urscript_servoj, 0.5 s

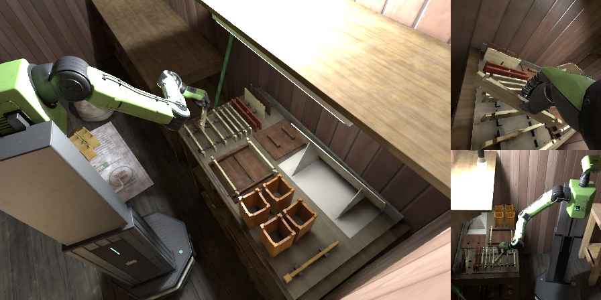R joints -7 44 92 -105 110, 304 -556 160, -11 -17 -98, -38 -90 20, 5, tips 15 36 125, 25 56 126, 7 57 125, -10 38 59. Torso joints 920. Base. Camera -649 -406 1054, 59 -14 -80, -33 -94 -8
servoj([-0.1162, 0.7753, 1.5993, -1.8412, 1.9130])
rq_move(242)
set_thumb([0.015, 0.036, 0.125])
set_index([0.025, 0.056, 0.126])
set_middle([0.007, 0.057, 0.125])
set_ring([-0.010, 0.038, 0.059])
set_torso([0.920])
set_base([0.000, 0.000, 0.0000])

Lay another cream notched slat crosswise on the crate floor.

servoj([-0.1194, 0.7777, 1.5970, -1.8373, 1.9144])
rq_move(255)
set_thumb([0.016, 0.044, 0.122])
set_index([0.024, 0.052, 0.125])
set_middle([0.006, 0.053, 0.124])
set_ring([-0.010, 0.038, 0.060])
set_base([0.045, -0.005, -0.2472])
